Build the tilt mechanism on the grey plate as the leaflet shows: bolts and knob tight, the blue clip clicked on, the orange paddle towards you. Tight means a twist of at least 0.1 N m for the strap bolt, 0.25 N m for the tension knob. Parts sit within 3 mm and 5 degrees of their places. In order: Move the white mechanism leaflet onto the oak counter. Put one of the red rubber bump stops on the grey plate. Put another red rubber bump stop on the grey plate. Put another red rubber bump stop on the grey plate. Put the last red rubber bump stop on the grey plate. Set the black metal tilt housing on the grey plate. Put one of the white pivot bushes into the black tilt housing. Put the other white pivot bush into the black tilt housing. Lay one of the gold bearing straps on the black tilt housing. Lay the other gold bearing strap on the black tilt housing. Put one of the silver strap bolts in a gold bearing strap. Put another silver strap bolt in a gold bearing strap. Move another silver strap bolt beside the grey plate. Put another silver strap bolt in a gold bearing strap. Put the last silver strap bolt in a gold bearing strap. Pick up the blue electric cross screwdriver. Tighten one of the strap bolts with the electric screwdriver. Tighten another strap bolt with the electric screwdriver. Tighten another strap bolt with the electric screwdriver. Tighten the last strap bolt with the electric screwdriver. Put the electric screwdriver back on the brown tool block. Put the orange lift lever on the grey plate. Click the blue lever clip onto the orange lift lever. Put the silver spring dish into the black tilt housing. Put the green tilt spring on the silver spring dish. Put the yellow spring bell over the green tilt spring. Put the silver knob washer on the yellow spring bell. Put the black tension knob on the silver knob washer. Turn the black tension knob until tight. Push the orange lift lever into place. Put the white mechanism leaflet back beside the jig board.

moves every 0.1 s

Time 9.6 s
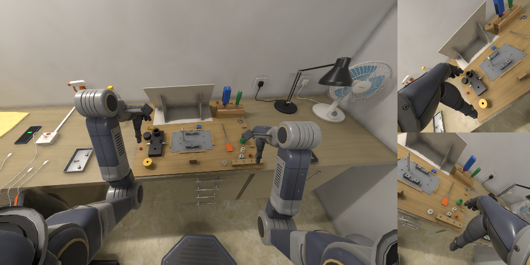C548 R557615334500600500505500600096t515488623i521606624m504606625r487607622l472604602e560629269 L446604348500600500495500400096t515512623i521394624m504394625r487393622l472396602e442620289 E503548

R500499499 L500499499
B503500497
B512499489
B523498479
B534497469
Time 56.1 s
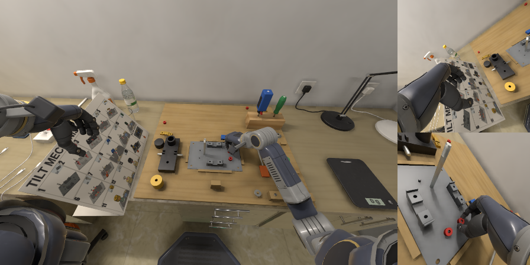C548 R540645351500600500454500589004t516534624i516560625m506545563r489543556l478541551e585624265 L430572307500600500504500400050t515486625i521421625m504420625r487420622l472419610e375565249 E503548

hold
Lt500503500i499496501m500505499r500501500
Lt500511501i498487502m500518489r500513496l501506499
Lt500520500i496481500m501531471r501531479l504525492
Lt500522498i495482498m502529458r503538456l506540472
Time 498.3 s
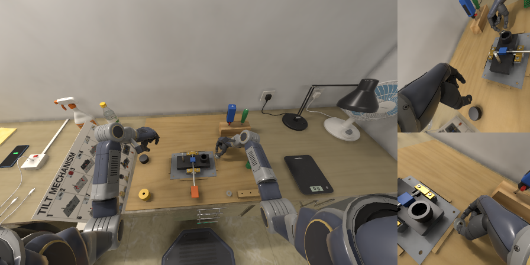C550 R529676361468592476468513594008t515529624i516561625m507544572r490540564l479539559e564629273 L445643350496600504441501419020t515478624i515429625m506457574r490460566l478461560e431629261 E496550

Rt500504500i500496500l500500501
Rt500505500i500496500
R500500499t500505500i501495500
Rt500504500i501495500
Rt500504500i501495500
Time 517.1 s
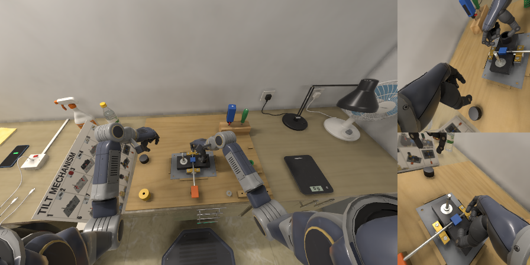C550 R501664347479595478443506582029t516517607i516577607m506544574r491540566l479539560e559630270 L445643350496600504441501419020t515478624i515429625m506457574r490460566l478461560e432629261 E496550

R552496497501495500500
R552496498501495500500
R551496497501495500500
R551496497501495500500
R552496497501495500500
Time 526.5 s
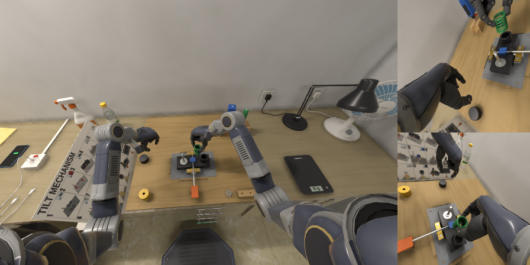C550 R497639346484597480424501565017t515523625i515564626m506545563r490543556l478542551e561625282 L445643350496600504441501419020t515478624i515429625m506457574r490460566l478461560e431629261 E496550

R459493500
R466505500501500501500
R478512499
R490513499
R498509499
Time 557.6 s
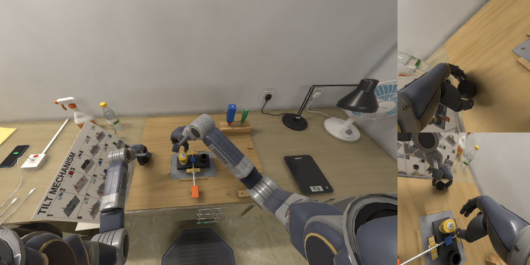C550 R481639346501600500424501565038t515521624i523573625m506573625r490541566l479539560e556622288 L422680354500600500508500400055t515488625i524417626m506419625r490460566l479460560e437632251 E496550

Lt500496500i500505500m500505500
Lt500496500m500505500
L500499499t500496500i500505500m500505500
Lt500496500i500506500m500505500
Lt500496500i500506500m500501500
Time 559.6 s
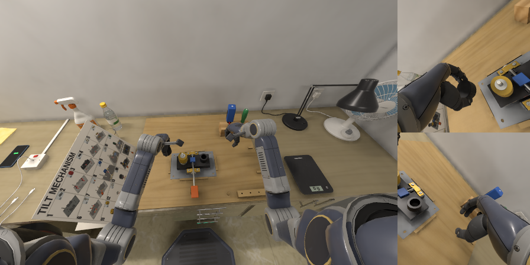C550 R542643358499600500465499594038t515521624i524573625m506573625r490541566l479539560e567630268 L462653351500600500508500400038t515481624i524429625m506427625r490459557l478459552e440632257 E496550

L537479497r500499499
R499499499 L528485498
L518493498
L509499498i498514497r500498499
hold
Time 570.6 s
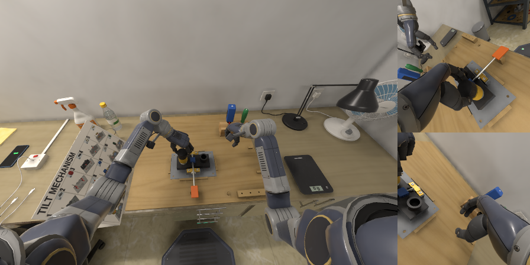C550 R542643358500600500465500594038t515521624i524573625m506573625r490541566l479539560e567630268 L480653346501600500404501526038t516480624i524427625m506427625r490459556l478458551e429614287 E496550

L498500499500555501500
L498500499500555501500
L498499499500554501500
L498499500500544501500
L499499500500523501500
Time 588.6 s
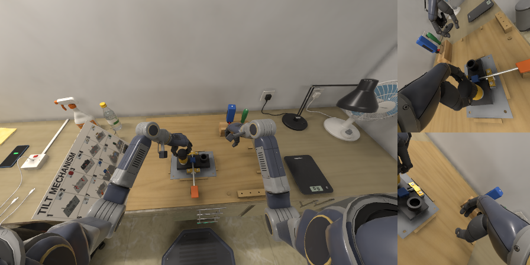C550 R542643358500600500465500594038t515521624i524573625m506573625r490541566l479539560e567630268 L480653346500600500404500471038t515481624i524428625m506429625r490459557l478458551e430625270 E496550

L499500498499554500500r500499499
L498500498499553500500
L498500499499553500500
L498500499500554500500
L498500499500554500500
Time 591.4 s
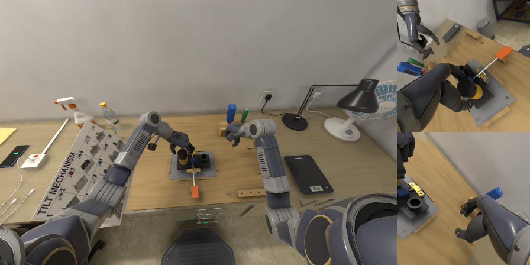C550 R542643357500600500465500594038t515521624i524573625m506573625r490541566l479539560e567630268 L480654346500600500400500498057t515489624i524417626m506416626r490459562l479460556e429618282 E496550

L501499498500445500500m500501500r500500504l500500503
L500499499501445500500t500499500l500500502
L500499499501445500500t500499500r500500502
L501499499500446500500
L501500499500447500500l500500501
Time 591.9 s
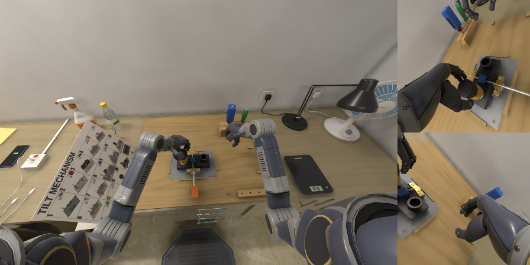C550 R542643358500600500465500594038t515521624i524573625m506573625r490541566l479539560e567630268 L480653346501600500451500413056t515489624i524417626m506417626r490459566l479461559e437630259 E496550

L501500499500447501500
L501500499500448501500
L501500499500448501500
L501500499500447501500
L501500499500447501500e516487539
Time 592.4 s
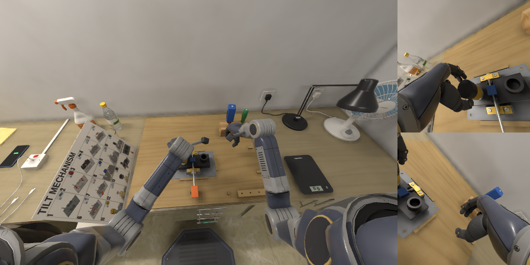C550 R542643358500600500465500594038t515521624i524573625m506573625r490541566l479539560e567630268 L480654346501600501546500411056t515489624i524417626m506417626r490459566l478460559e444630263 E496550

L501499499500463502500
L500498499500485502500
L500499498
L500500498499500500500
hold
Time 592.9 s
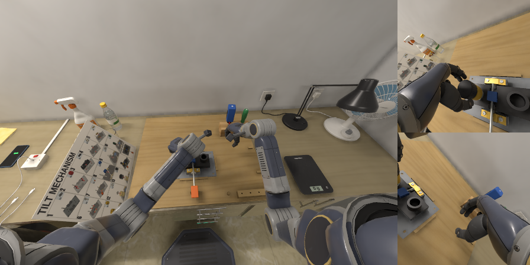C550 R542643358500600500465500594038t515521624i524573625m506573625r490541566l479539560e567630268 L480654346500600501565501424056t515489624i524417626m506417626r490459566l478460559e447628270 E496550

Lt500498500i500502500m500503500
Lt500495500i500505500m500506500
hold
Lt500495500i500505500m500506500
Lt500496500i500506500m500506500
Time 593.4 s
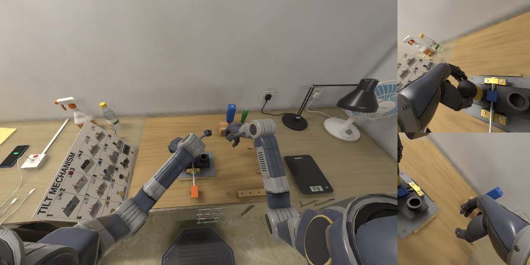C550 R542643358500600500465500594038t515521624i524573625m506573625r490541566l479539560e567630268 L480654346500600500565500424044t515483624i524423626m506425626r490459566l478460559e447627270 E496550

Lt500496500i500506500m500506500
L499499499t500501500i500506500m500506500
Lt500493499i499504499m500504498
Lt501481496i499508498m500508497r500500497l501500498
Lt502470492i498512497m499512495
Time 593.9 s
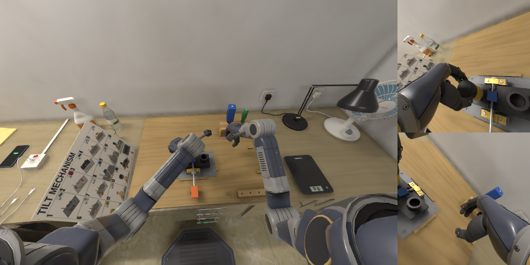C550 R542643357500600500465500594038t515521624i524573625m506573625r490541566l479539560e567630268 L480654346500600500565500424039t515482624i524427625m506428625r490459564l479460558e447627270 E496550

L500499498500502500500i498513497m499513495r500500497l501500497
L499499499500518500500t502471492i498515496m500515495r500500497
L499500499500538500500m500515495l500500498
L499500498500550500500r500500497l500500498
L499500498500553500500i498514497r500500497l500500498
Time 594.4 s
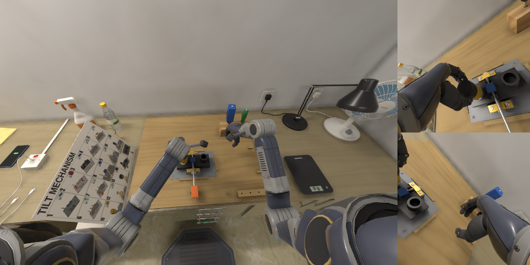C550 R542643357500600500465500594038t515521624i524573625m506573625r490541566l479539560e567630268 L480654346500600500513500401038t516480624i524428625m506428625r490460560l479460555e442631261 E496550

L499500499500553500500
L499500499500552499500t500472492i498515497r500499497l500499498
L499500499500552499500
L498500499500553500500
L498500499500553500500r499499499l500499498
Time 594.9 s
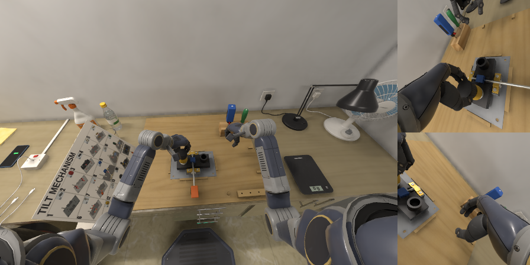C550 R542643358500600500465500594038t515521624i524573625m506573625r490541566l479539560e567630268 L480654346499600501425500434038t516481624i524428625m506428625r491459557l479459552e435630262 E496550

L498500499499553499500
L498500499499553499500
L498500499500553500500e488468548
L498500499500553500500
L498500500499553500500
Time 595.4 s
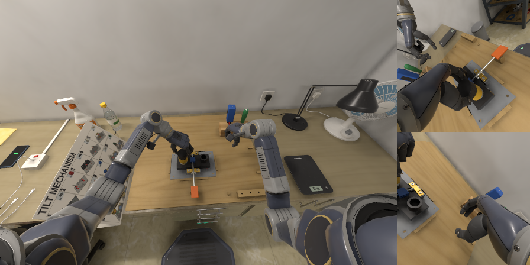C550 R542644358500600500465500594038t515521624i524573625m506573625r490541566l479539560e567630268 L480654346501600501404500527037t516480624i524427625m506428625r490458556l478459551e428616284 E496550

L499500500499553501500
L499499500500553501500t499472492r500499499
L498499500500553500500
L498499500500551500500
L499499500500535501500
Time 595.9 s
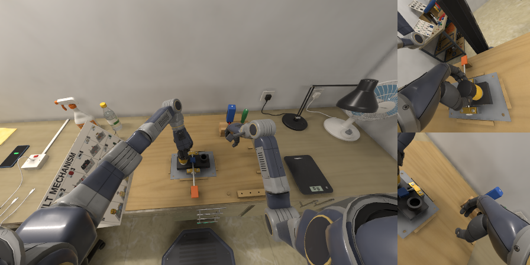C550 R542644357500600500465500594038t515521624i524573625m506573625r490541566l479539560e567630268 L480654346501600500466501594037t515480624i524427626m506428625r490457556l478459551e442597304 E496550

L499499500500515501500
hold
hold
L499499500500497501500t500476494i499513497m500513496
L499500500500494501500t500490498i499505499m500506498
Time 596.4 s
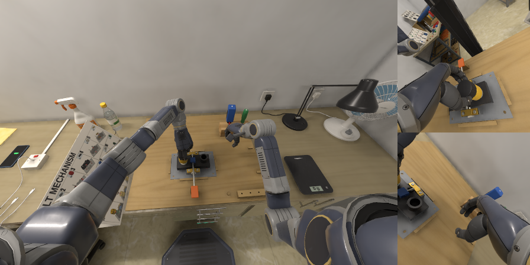C550 R542644357500600500465500594038t515521624i524573625m506573625r490541566l479539560e567630268 L480654346500600499470501595038t514480624i525427626m506427625r490457556l478459551e446594305 E496550

L499500499501486500500t501501500i500499500m500499500
L500500499501475500500t501502500i499498500m500499500
L500500499500461501500t501503500i500497500m500498500e472523482
L499500499500451501500t500504500i499497500m500497500
L499499499500446500500t500507500i499493500m500492500r500501504l500501503
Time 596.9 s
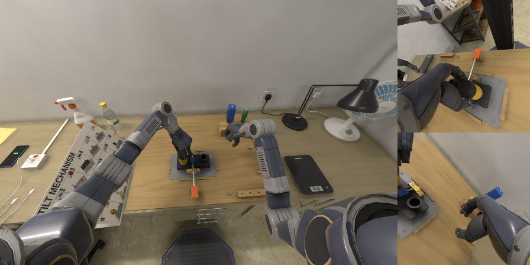C550 R542643357500600500465500594038t515521624i524573625m506573625r490541566l479539560e567630268 L480654346499600500418500558047t515484624i524423626m506422626r490457556l478459551e434605297 E496550

L499499499500445499500m500493500r500501503
L500499499500446499500i500496500m500496500r500502507l501502506
L501499498500447500500t501501501r500501504l500501504
L501499498500447500500l500500502
L500499499501446500500m500501500r500500502l500500502
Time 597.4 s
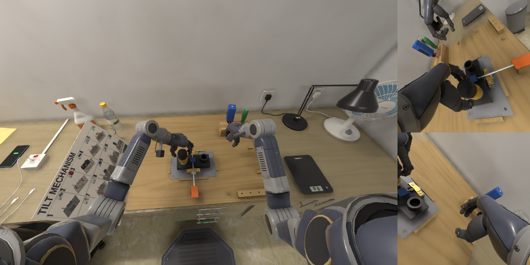C550 R542643357500600500465500594038t515521624i524573625m506573625r490541566l479539560e567630268 L480654346500600500408500461057t515489625i524418626m506417626r490459562l478460557e430624272 E496550

L500499499501446501500t500499500r500500502
L501500499500447501500r500500502
L502500499500448500500r500500502l501500501
L501500499500448500500l501500501
L501500499500449501500e510501502
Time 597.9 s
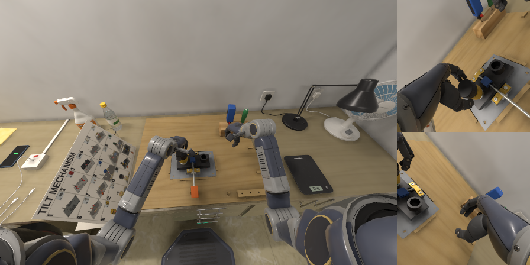C550 R542643358500600500465500594038t515521624i524573625m506573625r490541566l479539560e567630268 L480654346501600500483500401055t515488625i524418626m506418626r490459565l479461559e439632257 E496550

L501500499500449501500l500500501
L501500499500448501500
L501500499500448501500
L501499499500464502500
L501499499500486502500
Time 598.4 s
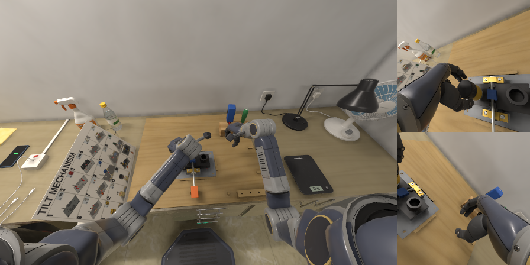C550 R542643358500600500465500594038t515521624i524573625m506573625r490541566l479539560e567630268 L480654346500600501559501419055t515488625i524418626m506418626r490459566l479461560e446629267 E496550

L499499499
L499499498499500500500
hold
Lt500498500i500502500m500503500
Lt500496500i500505500m500505500
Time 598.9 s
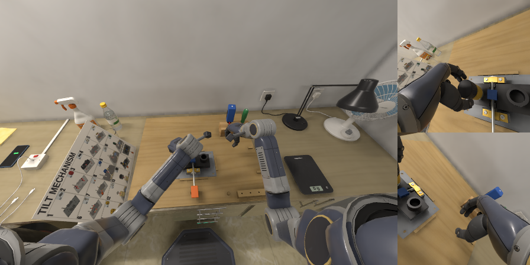C550 R542643358500600500465500594038t515521624i524573625m506573625r490541566l479539560e567630268 L480654346500600500560500420053t515487625i524419626m506419626r490459566l479461560e446628268 E496550

Lt500495500m500505500
Lt500496500i500505500m501506500
Lt500496500i500506500m501506500
Lt500496500i500506500m500506500
Lt500496500i500501500m500501500
L500500499t500492499i499504499m500504499l500500499
Lt501481496i499510498m500509497r500500497l500500497
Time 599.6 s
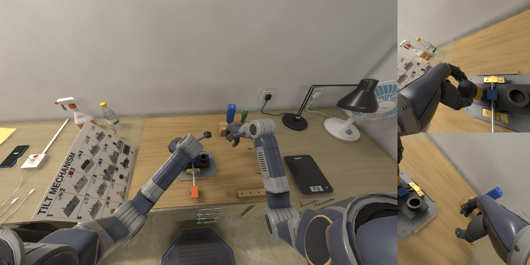C550 R542643358500600500465500594038t515521624i524573625m506573625r490541566l479539560e567630268 L480654346500600500560500420041t515482625i524425626m507427626r490459566l478461559e446628269 E496550

Lt502472492i499515497m499515495l501500497
L500499499500501500500t502472492r500500497
L499500499500517500500t502471492i498517496m499516495r500500497l501499498
L499500499500538500500l501499498
L499500499500549500500r500500497l500500498e482508472
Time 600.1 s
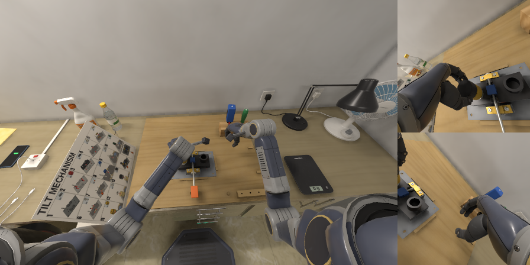C550 R542643358499600500465500594038t515521624i524573625m506573625r490541566l479539560e567630268 L480654346500600500527500404038t516480624i524427625m505428625r490459561l479460555e443630263 E496550

L499500499500552500500r500500497l500500498
L499500498500552499500
L499500499500552499500r500499497l500499498
L499500499500552499500
L499500499500552499500
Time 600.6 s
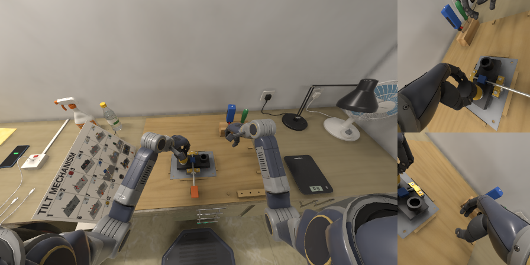C550 R542643358500600500465500594038t515521624i524573625m506573625r490541566l479539560e567630268 L480654346500600500436500423038t517480624i524427625m505428625r490459557l479459552e436630260 E496550

L499500499500552500500t500471492r500499499l500499499
L498500499500552500500
L498500499500552499500
L498500499500552499500t499471492r499499499
L498500499499552500500
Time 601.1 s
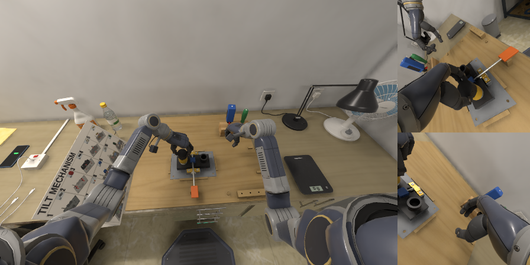C550 R542643358500600500465500594038t515521624i524573625m506573625r490541566l479539560e567630268 L480654346500600500400500510038t516480624i524427625m505428625r490458556l478458551e428619280 E496550

L498500499499552500500
L498500500500552500500
L498500500500552500500
L499500500500552501500
L499500500500551501500
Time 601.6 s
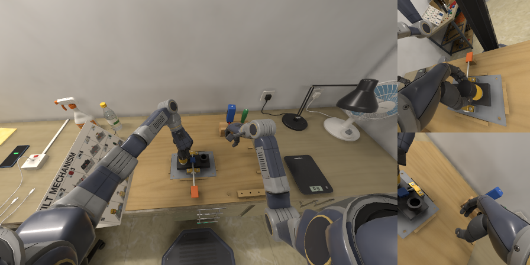C550 R542643358500600500465500594038t515521624i524573625m506573625r490541566l479539560e567630268 L480654346500600500452500588038t516480624i524427625m505428626r490457556l478458551e439600302 E496550

L499499500500535500500
L499499500500514500500
hold
hold
L499499499500500500500
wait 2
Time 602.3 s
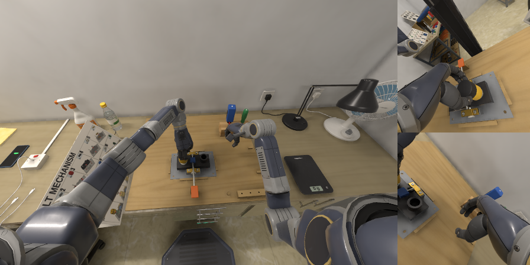C550 R542643357500600500465500594038t515521624i524573625m506573625r490541566l479539560e567630268 L480654346501600499472501596038t515480624i524427625m505428626r490457556l478458551e445594305 E496550

hold
L499500499500498500500t500480495i498511498m501511497
L499500500500495501500t500494499i500503499m500503499
L499500500501486501500t500501500i500499500m500499500
L500500499501475500500t501502500i500498500m499498500
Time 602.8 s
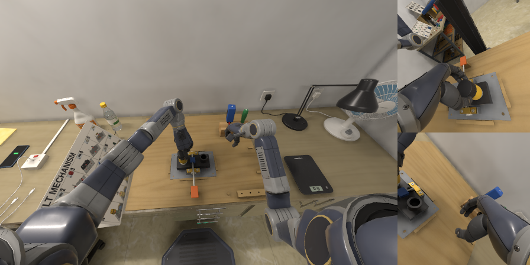C550 R542643357499600500465500594038t515521624i524573625m506573625r490541566l479539560e567630268 L480654346500600500458500591041t515481624i525425625m505425626r490457556l478458551e443596304 E496550

L499501499500461500500t501504500i499497500m500498500
L499501499500451500500t500504500i499496500m500496500r500500501
L499500499500446500500t500507500i499493500m501492499r500502503l500500503
L500499498501445500500t500505500i500495500m501494499r500502506l501502505e478537457
L500499498501445500500m501497500r500501504l500501503
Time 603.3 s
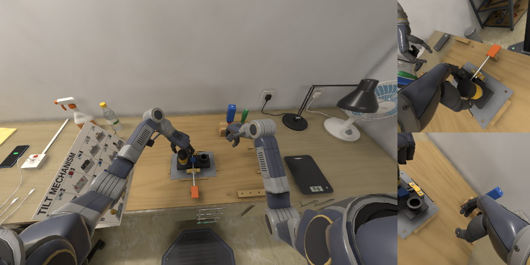C550 R542643357500600500465500594038t515521624i524573625m506573625r490541566l479539560e567630268 L480655346499600500402499519056t515488624i524418626m506417625r490459560l478460555e430614287 E496550

L501499498500446499500l501502504
L501499499500446499500m500501500r500500502
L500499499500445500500l501501503
L500499499500445500500r500500502
L501499499500450500500r500500502l500500502
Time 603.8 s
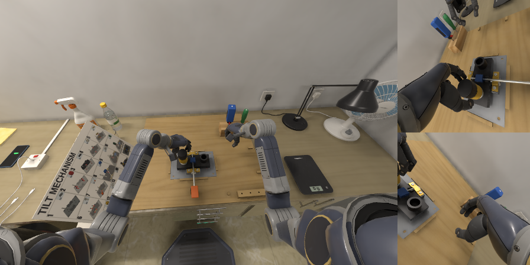C550 R542644358500600500465500594038t515521624i524573625m506573625r490541566l479539560e567630268 L480654346501600500433500426056t515489624i524417626m506418625r490459563l479461559e434629263 E496550

L501499499501469500500r500500502
L501500499501489501500r500500502
L500500499
hold
R499500498t500504500i500497500m500496500
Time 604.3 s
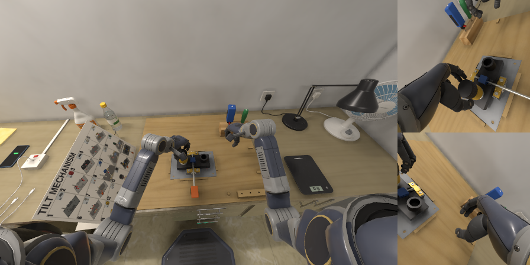C550 R542644358500600500465500594037t515521624i524573625m506573625r490541566l479539560e567630268 L480654346500600501448501415056t515489624i524417626m506418625r490459566l478461560e437631258 E496550

R494502492500499500500i500496500m500495500
R487505485500498500500t500504500m500495500
R478509475500497500500t500504500i500497500m500495500
R471512468500496500500t500504500i500497500m500495500
R467513464500495500500t500504500i500496500m500495500
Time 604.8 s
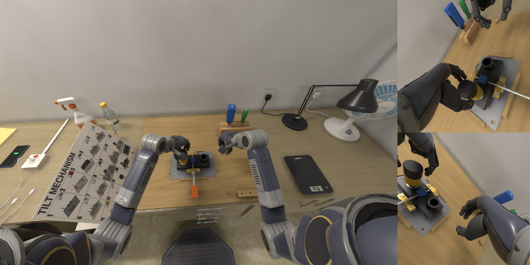C550 R531648346500600500460500592024t515527624i523567625m506565625r490541566l479539560e562633259 L480654346500600501447501415056t515489624i524417626m506418625r490459566l478461560e437631258 E496550

R467514463500495500500t500504500m500495500
R467514463500495500500t500504500i500497500m500495500 L500500499
R467514464500495500500t500504500i500496500m500495500
R467515464500495500500t500504500m500495500
R467515463500495500500t500504500i500496500m500495500
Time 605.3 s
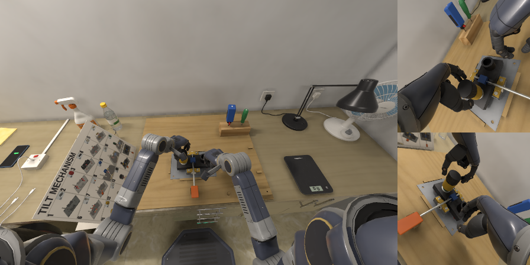C550 R513656327500600500451500587011t515533624i523562625m506557625r490541566l479539560e553634239 L480654346500600501447501415056t515489624i524417626m506418625r490459566l478461560e437631258 E496550

R467514463500495500500t500504500i500496500m500495500
R468514464500495500500t500504500i500496500m500495500
R470515466500496500500t500504500i500496500m500496500
R473516469500496500500t500504500i500496500
R482513479t500504500i500496500e496495483
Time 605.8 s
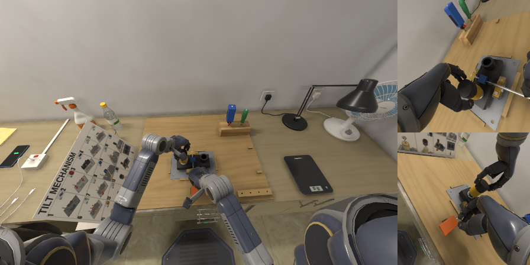C550 R497665309500600500444500583000t516539624i524556625m506551625r490541566l479539560e550630223 L480654346500600501447501415056t515489624i524417626m506418625r490459566l478461560e437631259 E496550

R491510489500498500500t500504500i500496500e496497491
R497505496t499504500i500496500
Rt500504499i500499500m500498499
R501500499t501512495i499495498m499494497r500500498l500500498
Rt502522490i498491496m499489494r500500497l501500497
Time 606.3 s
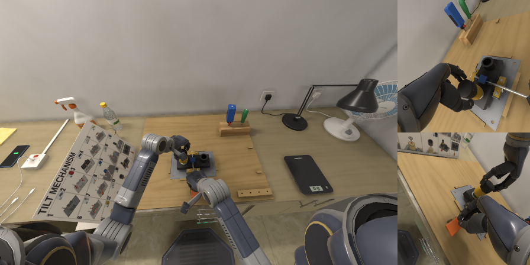C550 R496667307500600500443500582000t516544624i524552625m506550625r490541565l478539559e549629220 L480654346500600501447501415056t515489624i524417626m506418625r490459566l478461560e437631259 E496550

R500500499t503525488i497489495m499488493r500500497
R500503499t502519491i497491496m499490494r500500497l501501497
R500506500t501516494i498493497m499492496r500500497
R500507500t501513494m499493496r500500497l500500498
R500506499t500512495i499494497m498494497r500500497l500500498
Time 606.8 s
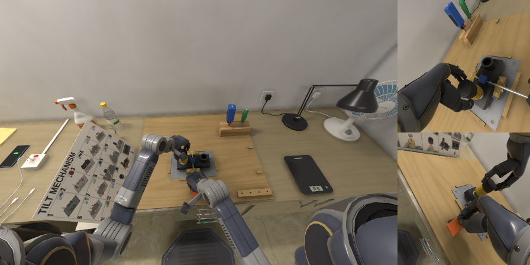C550 R496669308500600500443500582000t516545623i524552625m507549625r490541561l479540555e549629220 L480654346500600501447501415056t515489624i524417626m506418625r490459566l478461560e437631259 E496550

R500505498t500511495i498494498m498494497l500500498
R500503499500501501500t500510496m499495497r500501497l500501498
Ri498495498l500501498
Rt500510496r500501498
Rm500496498l500501499
Rt500509497r499501499l500501499
R501502499
Rr500501499
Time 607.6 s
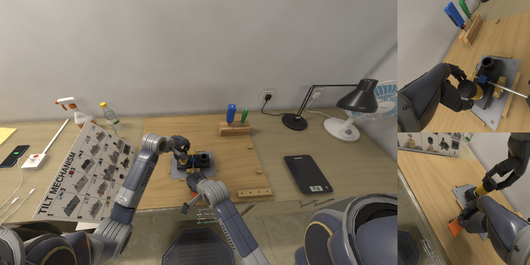C550 R496670308499600500444499583000t516545624i523553625m506549625r490542557l478542551e549629219 L480654347500600501447501415056t515489624i524417626m506418625r490459566l478461560e437631259 E496550

R501503499r500501499
R501504499
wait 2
Lt500495500i500505500m500505500
hold
Lt500495500i500505500m500505500
Lt500496500i500505500m500505500
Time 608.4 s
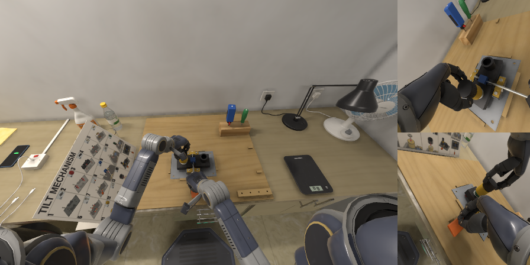C550 R496670308499600501444499583000t516545624i523553625m506549625r490543556l478542551e549629219 L480654347500600501447501415047t515485624i524422626m506423625r490459566l478461560e437631259 E496550

Lt500496500i500505500m500505500
Lt500496500i500506500m500505500
Lt500499500i500501500m500501500
Lt500489498i499505499m500505498r500500499l501500499
Lt501478495i498510498m500510497r500500497l501500497
Lt502471492i498514496m500513495
L500499499500508500500r500500497l501500497
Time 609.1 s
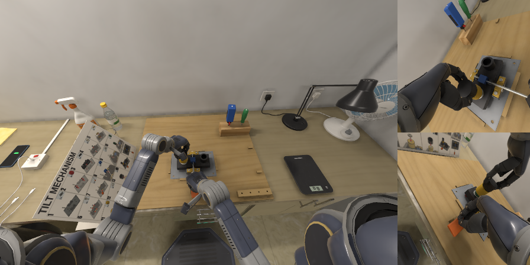C550 R496670308499600501444499583000t516545624i523553625m506549625r490543556l478542551e549629220 L480654347500600501447501415039t515481624i524426625m506427625r490459563l479461557e437631259 E496550

L500499500500523500500t503474494i499515497m500513496r500500497l501500497
L501499500500533500500t502481496i499512498m500511497
L501499499500537500500r500500497l500500498
L500499499499537500500t501480496m500510498r500499497l500500498
L500500498499537500500t502478495m500511497l500500498
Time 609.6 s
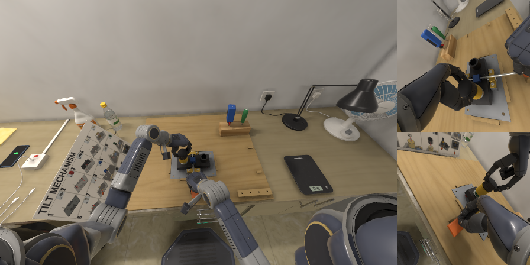C550 R496670308499600500444499583000t516545624i523553625m506549625r490543556l478542551e549629219 L480654347500600500410500457039t515481624i524426625m506427625r490459559l479461554e431626270 E496550

L500500498500537500500t502475494i498514497m500512496r500499498l500499498
L500500498500537500500t502473493i498515497m500514496r500499498
L500499498500529500500t502471492i498516496m499514495
L500499498500514500500r500499499l500499499
Lr499499499
